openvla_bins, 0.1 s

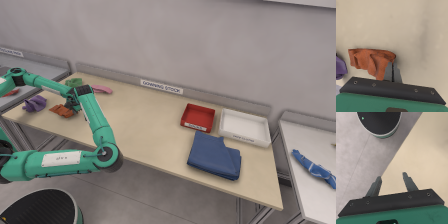R -428 67 1000, -7 78 63, -41 -60 69, 61. L -695 2 1319, -37 56 74, 74 66 -13, 3. Base. Camera 901, 7 -78 -62

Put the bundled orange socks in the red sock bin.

128 128 128 128 128 128 141 126 124 126 123 128 118 0 128 128 128
